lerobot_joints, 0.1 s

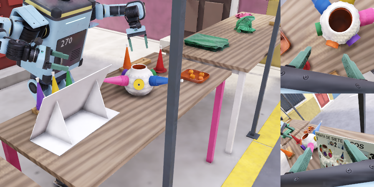R joints 72 121 -66 136 -1 24 -78, 363 -359 324, 68 64 -36, 60 -77 -22, 84. L joints 107 50 -80 124 -99 90 14, 444 192 241, 25 -7 -96, -83 -52 -18, 80. Torso joints 463. Base. Camera 1205 -1279 797, -40 79 -46, 89 46 0
{"right_j1.pos": 71.7, "right_j2.pos": 120.5, "right_j3.pos": -66.5, "right_j4.pos": 135.5, "right_j5.pos": -1.5, "right_j6.pos": 23.7, "right_j7.pos": -77.7, "right_grip.pos": 76, "left_j1.pos": 107.2, "left_j2.pos": 50.4, "left_j3.pos": -79.6, "left_j4.pos": 124.2, "left_j5.pos": -99.3, "left_j6.pos": 90.1, "left_j7.pos": 13.9, "left_grip.pos": 73, "t1.pos": 462.5, "forward.pos": 0.0, "left.pos": 0.0, "turn_left.pos": 0.0}

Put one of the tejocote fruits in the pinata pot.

{"right_j1.pos": 71.7, "right_j2.pos": 120.6, "right_j3.pos": -66.4, "right_j4.pos": 135.5, "right_j5.pos": -1.5, "right_j6.pos": 23.7, "right_j7.pos": -77.6, "right_grip.pos": 76, "left_j1.pos": 108.9, "left_j2.pos": 52.2, "left_j3.pos": -80.3, "left_j4.pos": 123.9, "left_j5.pos": -98.2, "left_j6.pos": 90.1, "left_j7.pos": 16.5, "left_grip.pos": 73, "t1.pos": 462.3, "forward.pos": 0.1, "left.pos": 0.1, "turn_left.pos": 0.0}
